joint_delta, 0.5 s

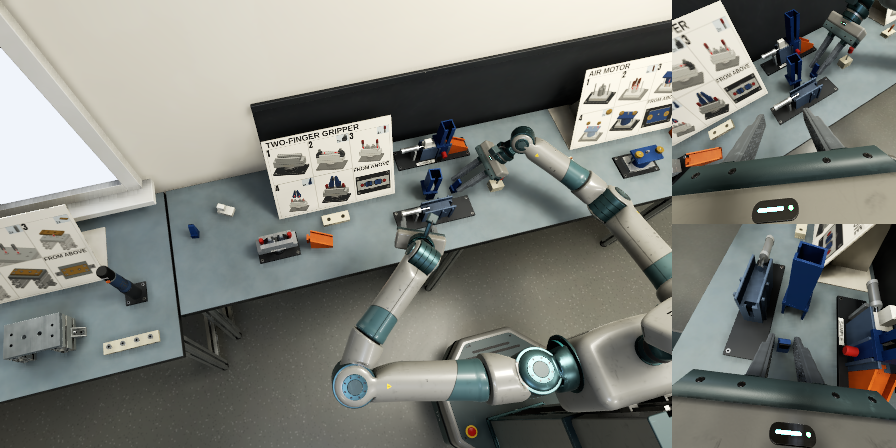R joints 68 7 -55 63 -95 78 -48, 724 115 47, -3 65 -76, 100 5 0, 34. L joints 87 82 -68 132 -97 66 28, 547 356 223, 61 -28 -74, -42 -91 0, 71. Torso joints 627. Base. Camera 87 729 1486, 38 -10 -92, -25 -97 0

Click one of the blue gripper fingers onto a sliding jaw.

R486490492486492481488500 B500500500
